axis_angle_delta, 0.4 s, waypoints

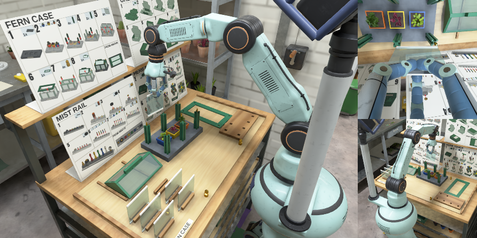R 588 26 263, 0 11 -99, 56 83 9, 1, tips 0 -9 145, 6 2 145, -10 5 146. Base. Camera -25 793 810, 44 -69 -57, -84 -54 0

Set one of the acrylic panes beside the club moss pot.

position: 0.0 0.9 -6.5; rotation: -0.83 -0.53 -0.14 5.9; gripper: 0.0; thumb: 0.0 0.7 -0.4; index: -1.1 -0.5 -0.7; middle: 1.3 -0.7 -0.8
